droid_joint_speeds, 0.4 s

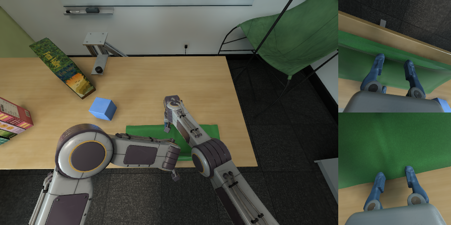R joints 91 -24 10 28 16 -73 9, 475 -14 767, -20 0 -98, -2 100 0, 44. L joints 116 -9 51 105 45 -11 26, 317 4 780, 8 1 -100, -8 100 1, 44. Torso joints 393. Base. Head 0 63. Camera 223 0 1416, 45 0 -89, 0 -100 0

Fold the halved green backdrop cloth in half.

[-0.11, 0.00, -0.07, -0.11, -0.08, -0.02, 0.06, 0.39, -0.16, -0.12, -0.09, -0.17, -0.06, 0.04, -0.09, 0.39, 0.000, 0.000, 0.000, 0.000, 0.00, 0.00]
